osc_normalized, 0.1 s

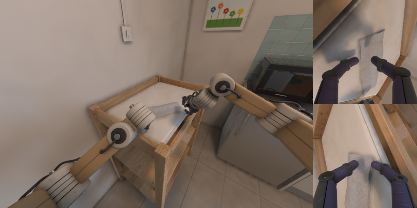R 599 -278 940, 73 -6 -68, -68 -19 -71, 25, tips 0 -21 146, 0 20 147. L 533 -30 942, 73 -7 -68, 68 18 71, 24, tips 0 20 146, 0 -20 147. Head -10 33. Camera 119 -17 1303, 82 -15 -55, -17 -98 0

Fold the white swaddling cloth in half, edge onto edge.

[-0.033, -0.008, 0.080, 0.000, 0.000, 0.000, 0.60, 0.000, 0.000, 0.000, 0.000, 0.000, 0.000, -0.033, -0.010, 0.079, 0.000, 0.000, 0.000, 0.62, 0.000, 0.000, 0.000, 0.000, 0.000, 0.000, 0.000, 0.000]
